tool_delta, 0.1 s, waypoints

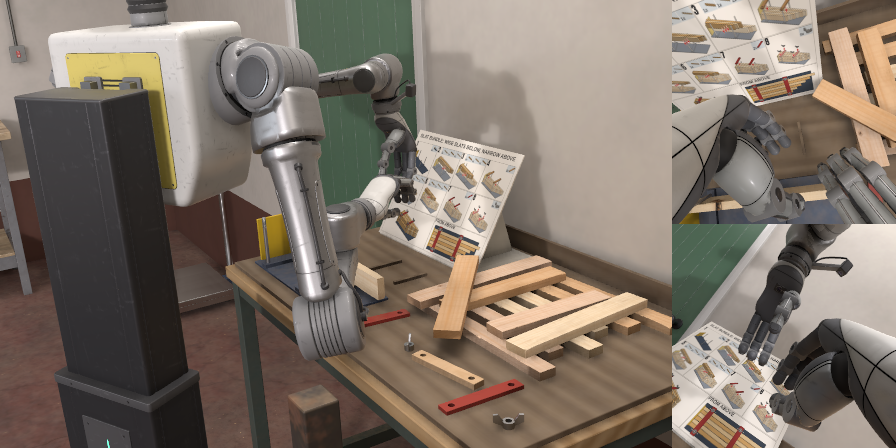R 95 501 1636, 47 57 67, 39 -82 42, 12, tips 17 39 132, 24 66 134, 6 69 134, -11 73 131. L 92 455 1695, -31 81 -49, -55 -57 -61, 56, tips 13 -14 134, 25 -86 135, 6 -87 135, -11 -88 131. Base. Camera 716, -2 31 95, 100 8 0

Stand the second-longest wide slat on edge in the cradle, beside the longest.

R500500501501500501496t500502502i501496501m500494501r500493500 L499500500500500500499t500499500i500500500m500501500r500500500
